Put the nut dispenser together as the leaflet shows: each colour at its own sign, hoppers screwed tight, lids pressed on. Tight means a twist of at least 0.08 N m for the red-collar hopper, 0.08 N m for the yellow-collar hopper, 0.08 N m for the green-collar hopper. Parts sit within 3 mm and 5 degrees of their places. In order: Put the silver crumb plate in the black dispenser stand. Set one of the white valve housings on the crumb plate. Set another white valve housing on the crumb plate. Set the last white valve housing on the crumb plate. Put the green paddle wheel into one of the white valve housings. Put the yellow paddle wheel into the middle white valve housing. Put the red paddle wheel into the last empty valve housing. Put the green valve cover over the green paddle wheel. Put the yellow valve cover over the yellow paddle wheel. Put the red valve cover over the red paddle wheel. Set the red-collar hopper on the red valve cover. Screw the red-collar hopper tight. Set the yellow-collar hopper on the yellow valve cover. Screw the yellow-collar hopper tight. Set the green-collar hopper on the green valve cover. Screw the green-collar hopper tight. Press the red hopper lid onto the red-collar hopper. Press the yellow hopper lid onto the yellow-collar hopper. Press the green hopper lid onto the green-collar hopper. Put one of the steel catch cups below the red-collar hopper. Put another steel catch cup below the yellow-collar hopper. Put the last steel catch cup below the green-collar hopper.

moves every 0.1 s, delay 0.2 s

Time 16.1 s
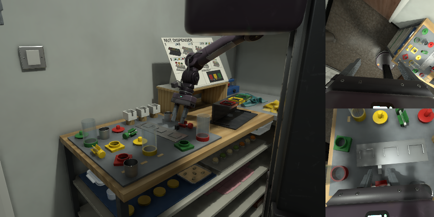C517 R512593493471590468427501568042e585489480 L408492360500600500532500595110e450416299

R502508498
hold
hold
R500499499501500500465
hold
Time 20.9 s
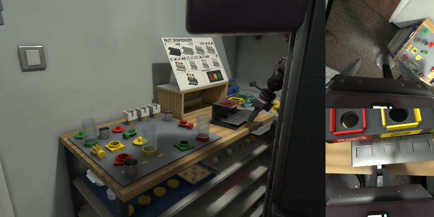C517 R603595508467590528566501575013e606502424 L408492360500600500532500595110e450416300

R488500511502500500500
R485501514502499500500
R486501513
R489502510
R494503505
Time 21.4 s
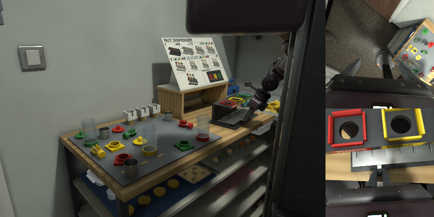C517 R598596513467590528566500575013e605503427 L408492360500600500532500595110e450416300

R498504502
R499504500
R500502499
hold
hold
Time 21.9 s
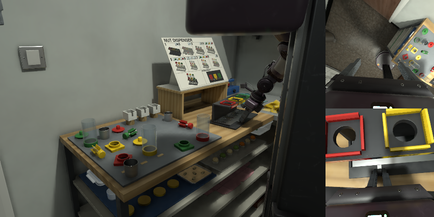C517 R595599516467590528566500575013e603505430 L408492360500600500532500595110e450416299

hold
hold
R500499499500500500520
hold
hold
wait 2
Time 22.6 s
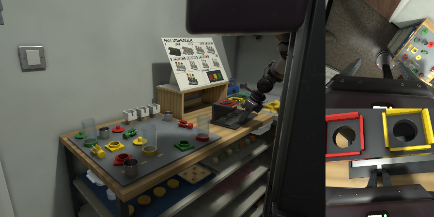C517 R595599516467590528565500576013e603505430 L408492360500600500532500595110e450416300

R501500499
R503492497
R506479493
R503465489
R495454488e507492476
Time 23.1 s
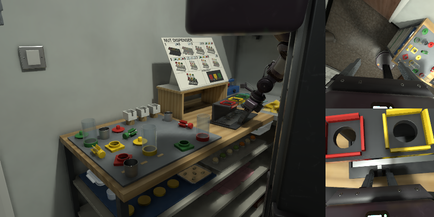C517 R595598516467590528566500576033e603505430 L408492360500600500532500595110e450416300

R484450488500501500534
R474452488
R463463488499501500500
R451479486
R444490487500501501500
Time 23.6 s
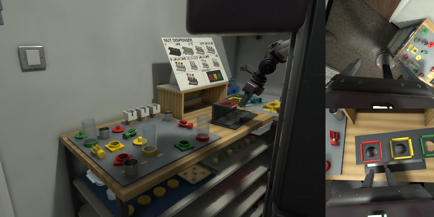C517 R590574510468590529566499575033e607500417 L408492360500600500532500595110e450416300

R441495487500502501500
R441496490499502500500e483517498
R440497495
R440499501500501500500
R441499508500502500500
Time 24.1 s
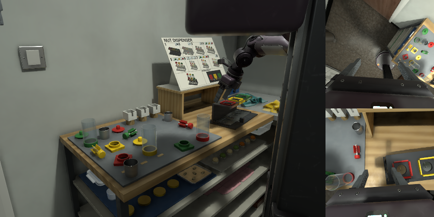C517 R560568503469591529569500573067e600506411 L408492360500600500532500595110e450416300

R443498513499502500500
R444497518499502500500
R447497523499502499500e470518544
R449496526
R450497529500501500500
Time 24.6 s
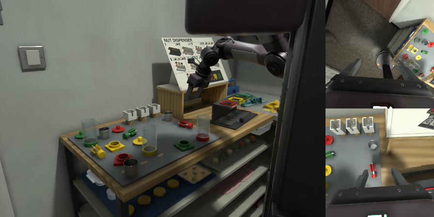C517 R527567508471591529571501570067e590516426 L408492360500600500532500595110e450416299

R452500532500502500500
R454507535500502500500
R457515537500502500500
R464519535
R473518530500501500500
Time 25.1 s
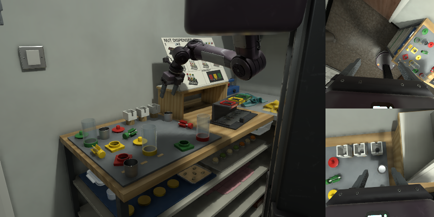C517 R499568524473592529573500568067e571520450 L408492360500600500532500595110e450416299

R483514523
R490510515
R495506507
R499502501
hold
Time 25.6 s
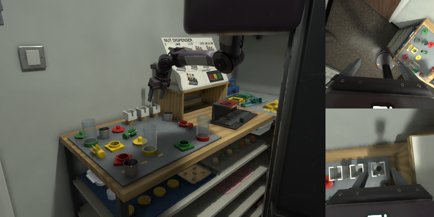C517 R484577540474592529575500566067e559517463 L408492361500600500533500595110e450416299

R500499498
hold
hold
R499508497500499500500
R498516495
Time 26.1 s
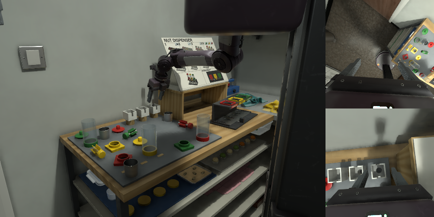C517 R484578541474592529575500567067e558516464 L408492360500600500532500595110e450416299

R499519496500499500500
R500518498
R501514498
R501509498
R501504498
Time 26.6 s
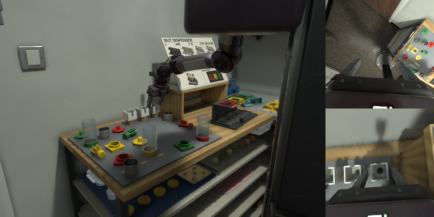C517 R483587540474592528574500568067e558516464 L408492360500600500532500595110e450416299

hold
hold
R501498498501500500472
hold
R501499499500500500500
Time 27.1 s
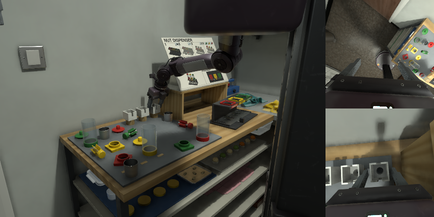C517 R483589539473592528574500568067e558516464 L408492360500600500532500595110e450416299

hold
hold
hold
hold
hold
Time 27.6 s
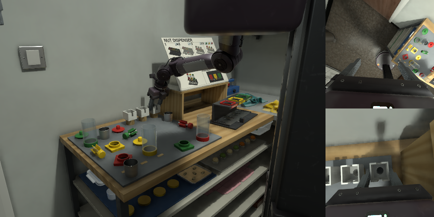C517 R483589539474592529574500568049e558516464 L408492360500600500532500595110e450416299

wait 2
R500486498
R501473497
R505467491
R510467484
R520474471500499500500
R531482460500498500500
